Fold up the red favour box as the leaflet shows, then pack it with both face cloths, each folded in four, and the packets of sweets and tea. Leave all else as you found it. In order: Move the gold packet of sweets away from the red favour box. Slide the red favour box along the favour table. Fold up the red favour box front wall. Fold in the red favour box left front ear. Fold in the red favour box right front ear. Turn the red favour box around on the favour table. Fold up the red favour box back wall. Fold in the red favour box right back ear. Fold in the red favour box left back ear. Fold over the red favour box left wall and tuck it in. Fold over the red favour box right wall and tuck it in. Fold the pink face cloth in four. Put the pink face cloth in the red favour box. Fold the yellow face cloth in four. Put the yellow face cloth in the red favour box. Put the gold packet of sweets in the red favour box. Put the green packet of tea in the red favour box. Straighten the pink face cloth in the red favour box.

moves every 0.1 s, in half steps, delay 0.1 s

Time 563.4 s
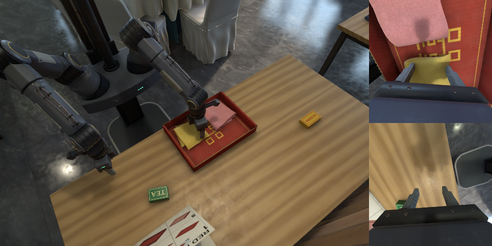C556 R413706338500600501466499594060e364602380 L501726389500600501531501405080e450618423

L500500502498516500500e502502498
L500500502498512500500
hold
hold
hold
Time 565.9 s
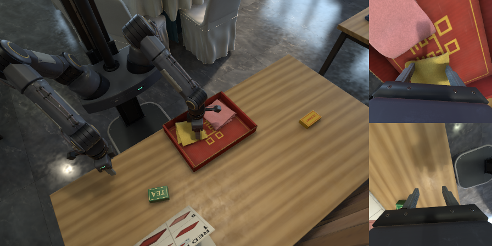C556 R413706338500600501466499594060e364602380 L500727390500600501497501400080e453617425

L500504502
hold
L500504502
hold
hold
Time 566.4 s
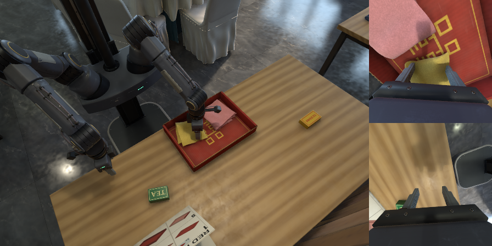C556 R413706338500600501466499594060e364602380 L500728390500600501497501400080e453617424

hold
L500496502
L500490504
L500482502
L500478502
L500474500
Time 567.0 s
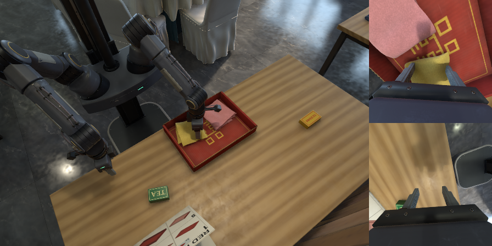C556 R413706338500600501466499594060e364602380 L500726390500600501497501400080e453616425

L500474502500498500497
L502468500498490500503
L504464502498480500500
L506460501500470500500e482492504
L506456501500464500500
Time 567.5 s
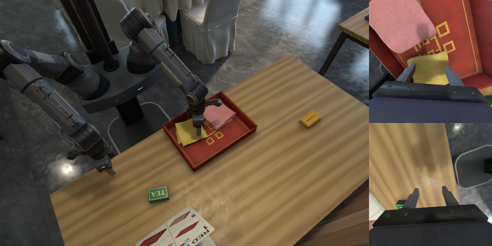C556 R413706338500600501466499594060e364602380 L501718390500600500507500400077e451612428

L504456504500462500500
L507456505500462500497
L507458505500462500500
L509458505500464500500
L507464505500470500500e488498501
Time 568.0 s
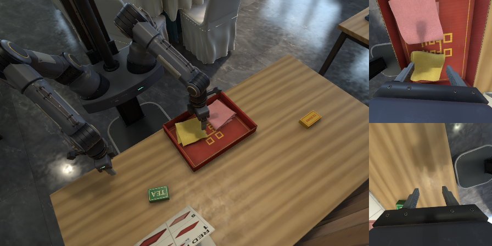C556 R413706338500600501466499594060e364602380 L502707390500600501540500408083e447609430

L504474502500478500497
L500486502500488500496
hold
hold
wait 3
R498498502
